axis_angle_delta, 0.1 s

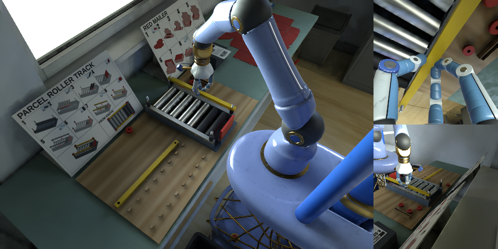R 486 -151 105, -3 0 -100, 0 -100 0, 8, tips 0 -25 146, 5 3 146, -5 3 146. Base. Camera 78 549 900, 35 -50 -79, -82 -57 0

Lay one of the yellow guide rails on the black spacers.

position: 0.0 0.0 0.1; rotation: 0.19 -0.97 0.18 0.1; gripper: 2.2; thumb: 0.0 1.7 -0.9; index: -2.3 -1.3 -2.0; middle: 2.3 -1.3 -2.0
